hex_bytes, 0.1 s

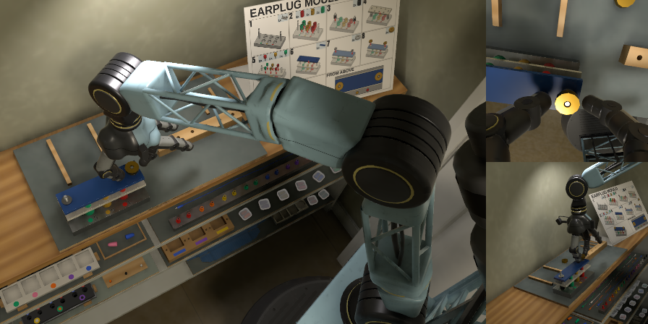R -117 996 549, 0 100 0, 79 0 61, 37, tips 0 -31 176, 30 125 157, 0 29 178, -30 124 157. Camera 1108, 11 86 50, 99 -12 0

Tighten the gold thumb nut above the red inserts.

7FC8088017FF7FE606C31800800800800800800800800800800800800
